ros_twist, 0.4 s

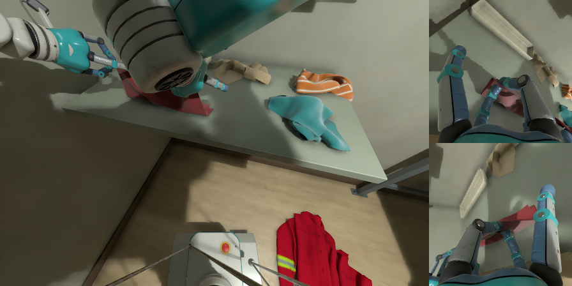R 476 56 881, 81 0 -59, -57 25 -78, 0, tips 0 -4 119, 83 0 119, 0 7 121, -83 0 119. L 568 282 882, 78 -31 -55, 47 -29 83, 0, tips 0 7 120, 75 0 122, 0 -5 119, -76 0 122. Base. Head 0 52. Camera 151 0 1054, 61 0 -79, 0 -100 0

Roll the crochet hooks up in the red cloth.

right_twist: {linear: {x: 0.045, y: -0.021, z: -0.014}, angular: {x: -0.07, y: 0.06, z: 0.00}}
right_gripper: {position: 0.000}
right_thumb: {thumb_x: 0.000, thumb_y: 0.000, thumb_z: 0.000}
right_index: {index_x: 0.000, index_y: 0.000, index_z: 0.000}
right_middle: {middle_x: 0.000, middle_y: 0.000, middle_z: 0.000}
right_ring: {ring_x: 0.000, ring_y: 0.000, ring_z: 0.000}
left_twist: {linear: {x: 0.078, y: -0.030, z: -0.015}, angular: {x: 0.03, y: 0.10, z: -0.04}}
left_gripper: {position: 0.000}
left_thumb: {thumb_x: 0.000, thumb_y: 0.000, thumb_z: 0.000}
left_index: {index_x: 0.000, index_y: 0.000, index_z: 0.000}
left_middle: {middle_x: 0.000, middle_y: 0.000, middle_z: 0.000}
left_ring: {ring_x: 0.000, ring_y: 0.000, ring_z: 0.000}
cmd_vel: {linear: {x: 0.000, y: 0.000}, angular: {z: 0.000}}
head: {pan: 0.00, tilt: 0.00}
